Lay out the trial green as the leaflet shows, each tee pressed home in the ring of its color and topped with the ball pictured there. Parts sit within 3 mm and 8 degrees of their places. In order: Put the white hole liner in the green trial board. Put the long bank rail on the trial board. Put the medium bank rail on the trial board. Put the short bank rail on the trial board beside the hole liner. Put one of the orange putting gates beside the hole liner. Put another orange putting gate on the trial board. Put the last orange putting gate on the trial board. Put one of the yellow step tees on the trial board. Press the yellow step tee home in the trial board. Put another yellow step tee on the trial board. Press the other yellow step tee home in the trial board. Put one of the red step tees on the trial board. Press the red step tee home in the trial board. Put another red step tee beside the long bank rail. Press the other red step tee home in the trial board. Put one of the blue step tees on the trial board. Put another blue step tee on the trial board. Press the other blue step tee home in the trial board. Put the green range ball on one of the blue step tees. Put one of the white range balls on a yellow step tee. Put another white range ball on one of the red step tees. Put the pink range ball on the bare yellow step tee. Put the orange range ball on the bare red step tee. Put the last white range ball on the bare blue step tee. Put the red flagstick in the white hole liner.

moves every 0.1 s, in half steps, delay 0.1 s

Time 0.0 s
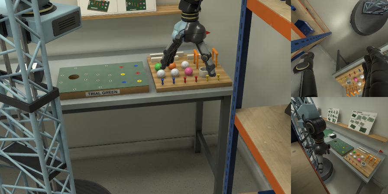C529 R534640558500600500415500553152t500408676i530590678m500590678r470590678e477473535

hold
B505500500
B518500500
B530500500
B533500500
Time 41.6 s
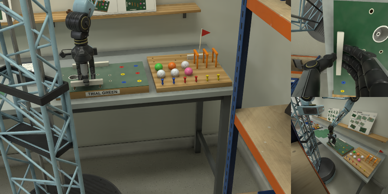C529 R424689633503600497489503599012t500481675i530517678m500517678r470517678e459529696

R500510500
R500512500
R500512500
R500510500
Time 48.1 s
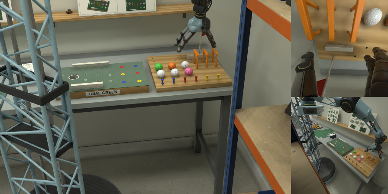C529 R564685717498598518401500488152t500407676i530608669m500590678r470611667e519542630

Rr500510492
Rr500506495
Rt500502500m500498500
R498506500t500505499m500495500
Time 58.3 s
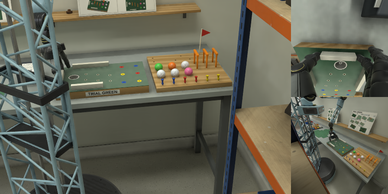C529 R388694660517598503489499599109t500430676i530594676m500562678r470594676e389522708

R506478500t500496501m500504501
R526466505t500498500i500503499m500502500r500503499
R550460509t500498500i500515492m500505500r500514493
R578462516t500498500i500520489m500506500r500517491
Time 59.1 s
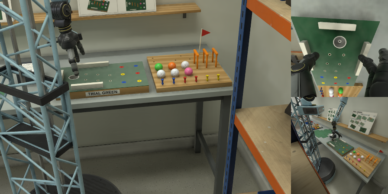C529 R414682665515599502488499599124t500424677i530621660m500571679r470620661e417507707

R611488521500500504500t500498499i500504497m500500499e613468475
R607488521t500501500m500496500e605468471
R609488521500500502500t500504500m500493500e599468467
R609488521500500504500t500508500m500490500e593468463
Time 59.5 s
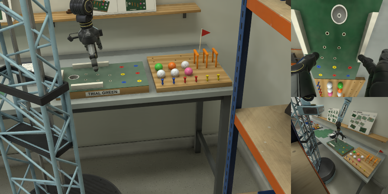C529 R434680669513599502488500599121t500424676i530624658m500569678r470625657e435502703

R609488521t500511500m500490500e591468459
R609488521500502502500t500510500m500496500e587468456
R609488521498502502500t500508500m500496500
R609490521498500504500t500502500m500499500
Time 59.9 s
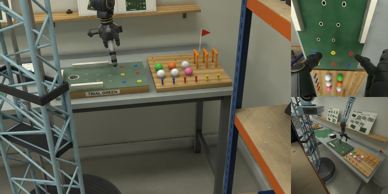C529 R460677674510599501489500599100t500436676i530625657m500559678r470625657e457494692

R611490521500500504500t500503501i500498501m500486500r500498501
R611488521t500498500i500500499m500499500r500500499
R611488521500500502500t500502500i500501499r500501499
R609488523500500504500t500504500i500502499m500500499
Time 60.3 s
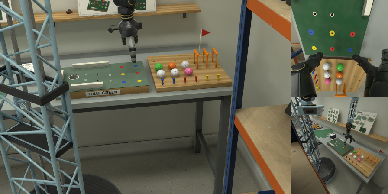C529 R480675678508600501488500599094t500436676i530623658m500553678r470623658e469491684

R611488523m500503500
R611488521500500502500t500503500
R609488521500500504500
R607488523i500501499
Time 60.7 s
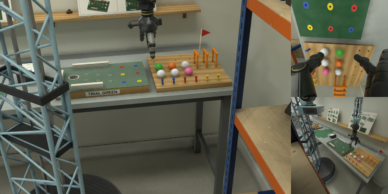C529 R503673682506600500488501599094t500440676i530624658m500557678r470625657e483489674

R609490521
R609490521500500502500
R609490521500500504500
R611490521500500506500
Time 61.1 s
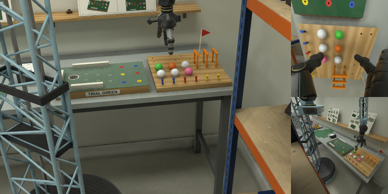C529 R526671687504600499488501599094t500440676i530623658m500557678r470625657e494492664

R611492521
R609496521502500502500e537542467
R599506521502500502500
R582518516
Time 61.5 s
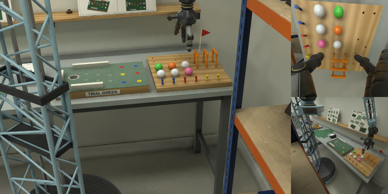C529 R549670692500600499488501599094t500440676i530623658m500557678r470625657e503499655

R562528510
R532532505
R510528502
R500516500
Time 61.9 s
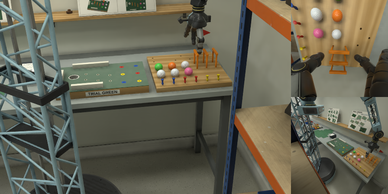C529 R559676694499600499488501599094t500440676i530623658m500557678r470625657e508512652

hold
hold
hold
hold
hold
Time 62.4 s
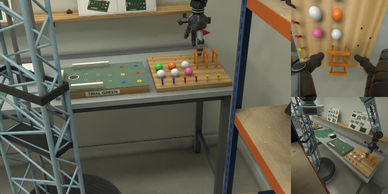C529 R559677694500600500488500599094t500440676i530623658m500557678r470625657e508513652

hold
R498506500
R498514500
R500522500
R500526500t500501500m500499500
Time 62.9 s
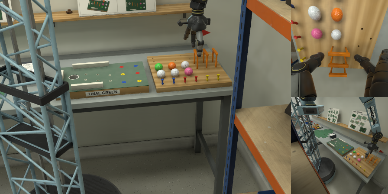C529 R559679694500600500488500599094t500440676i530623658m500557678r470625657e508514652

R498524500t500505500m500495500
R498518500t500508500m500492500
Rt500511500m500489500
Rm500489500
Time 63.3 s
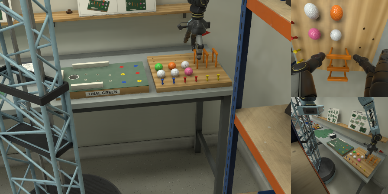C529 R559683694500600500488500599080t500446676i530623658m500550678r470625657e508518653

Rt500508500m500490500
Rt500501499i500501499m500497499
Rt500507499i500499501m500488498r500496504
Rt500513498i500495504m500480496r500493506
Rt500515498i500491507m500477496r500493506
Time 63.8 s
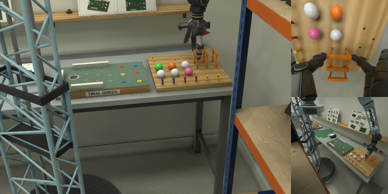C529 R559683694500600500488500599074t500449676i530623659m500546678r470624657e508518653

Rt500517498i500492507m500476496r500492506
Ri500492506r500492506
Ri500492506r500492506
R500498500i500495504r500492505
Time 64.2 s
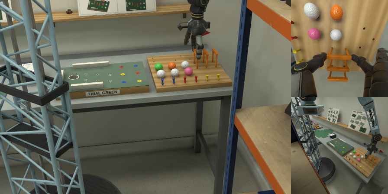C529 R559683694500600500488500599072t500450676i530611668m500545678r470613666e508518653

R500488500r500492505
R500476500r500493504
R498458500i500501499r500493504
R492444498
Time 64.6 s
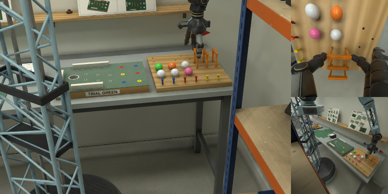C529 R559681694500600500488500599072t500450676i530607671m500546678r470605671e508516653

R468436493r500495502
R440436488
R412448482r500497501
R397464479i500504497r500496502
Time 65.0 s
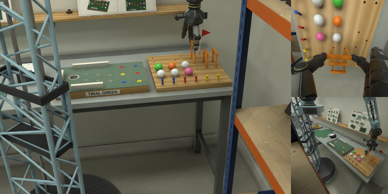C529 R551667692501600500488500599072t500450676i530604673m500546678r470598675e504496653

R389482477
R389492475
R387496475
R387498475
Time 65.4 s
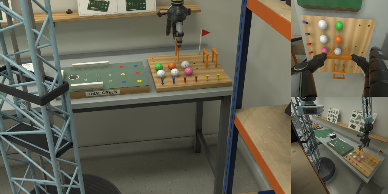C529 R528663687501600500488500599072t500450676i530602674m500546678r470595677e496485658

R389498477
R389500477498500500500
R389498475
R387498475
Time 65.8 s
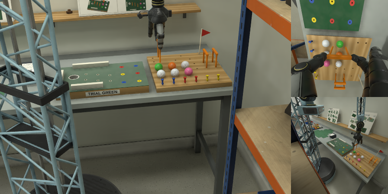C529 R505663682501600500488500599072t500450676i530602674m500546678r470594677e486480666

R389498475
R391498475
R389500475
R389500475
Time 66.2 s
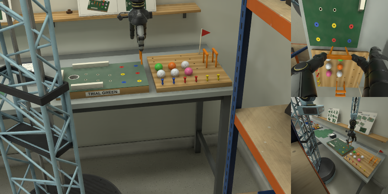C529 R484663677501600500488500599072t500450676i530602674m500546678r470594677e478478672

R389500475
R391500477
R389500477e443510540
R387502477
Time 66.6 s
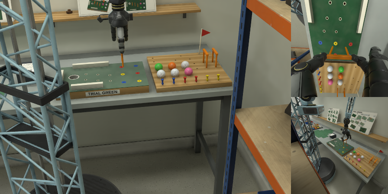C529 R458663671501600500488500599072t500450676i530602674m500546678r470594677e463478683

R387502475500500500500
R389504475
R389508475
R395516475
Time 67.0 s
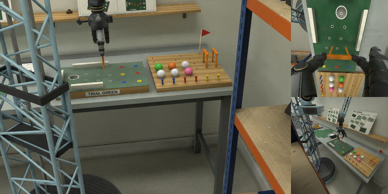C529 R435663666501600500488500599072t500450676i530602674m500546678r470594677e448483692

R415526480
R436536486
R468536493
R488528498
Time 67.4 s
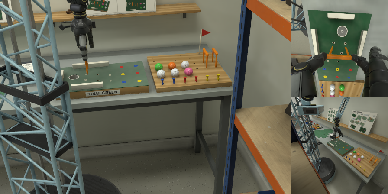C529 R419669662501600500488501599072t500450676i530602674m500546678r470594677e439493699

R500514500
hold
R500500500
hold
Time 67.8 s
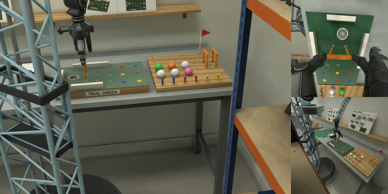C529 R418672662501600500488500599072t500450676i530602674m500546678r470594677e439495700

hold
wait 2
R500500500502500500500
R500502500
R502506500
